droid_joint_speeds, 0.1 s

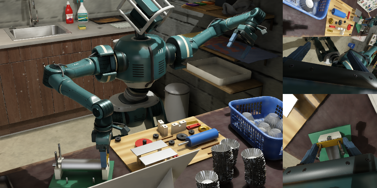R joints 106 59 -114 86 -81 81 -38, 499 -377 94, 0 0 -100, 90 -45 0, 76. L joints 53 113 -29 100 148 -104 11, 264 420 346, 10 -61 -79, -2 -79 61, 110. Torso joints 380. Base. Camera 1522 -715 851, -82 39 -42, 43 90 0

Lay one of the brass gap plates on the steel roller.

[-0.10, -0.01, -0.02, -0.02, -0.03, -0.11, 0.00, 0.40, 0.00, 0.00, 0.00, 0.00, 0.00, 0.00, 0.00, 0.00, 0.000, 0.000, 0.000, 0.00]
